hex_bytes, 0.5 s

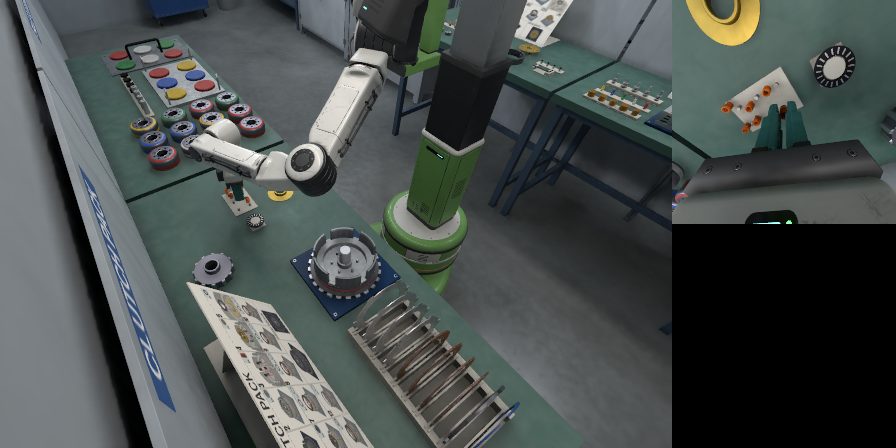R -305 793 817, 0 100 0, 25 0 -97, 12. Base. Camera 1721, 1 75 66, 100 -1 0

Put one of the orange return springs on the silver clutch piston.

BA4BC26987F27FE500FFF800800800
